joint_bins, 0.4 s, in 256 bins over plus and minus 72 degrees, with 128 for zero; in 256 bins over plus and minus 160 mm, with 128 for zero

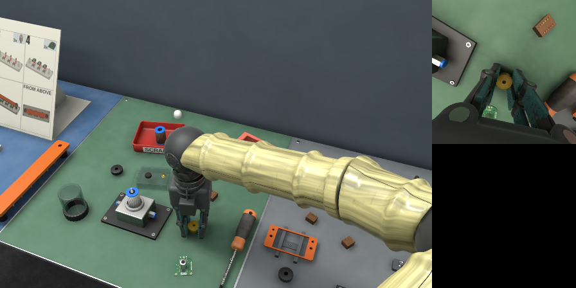R joints 108 47 60 109 -83 -71 -123, 712 -216 840, 0 0 -100, 0 -100 0, 24. Torso joints 576. Camera 156 -339 1613, 72 9 -68, 12 -99 -1

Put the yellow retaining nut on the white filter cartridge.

129 128 128 128 129 127 127 0 128
